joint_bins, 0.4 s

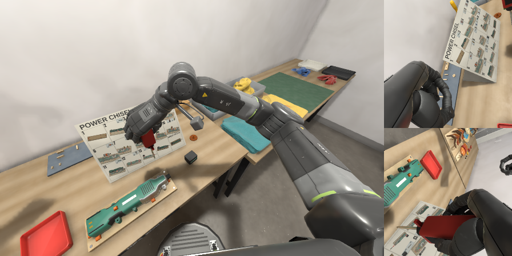R joints 79 15 -64 105 -91 70 134, 367 115 307, 38 25 -89, -55 83 0, 36, tips 16 21 124, 22 72 126, 4 72 125, -12 72 122, -28 67 109. L joints 88 110 -58 110 115 -83 -20, 267 488 383, 0 0 -100, -91 42 0, 0, tips 16 -43 106, 20 -49 107, 7 -43 68, -10 -41 61, -21 -40 55. Torso joints 396. Base. Head -6 46. Camera 71 -6 630, 69 -7 -72, -10 -100 0

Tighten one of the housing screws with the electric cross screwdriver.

128 128 128 128 128 128 128 56 128 128 128 128 128 128 128 128 128 128 128 128 128 128 128 128 128 128 128 128 128 129 1 128 128 128 128 128 128 128 128 128 128 128 128 128 128 128 128 88 187 78 128 128
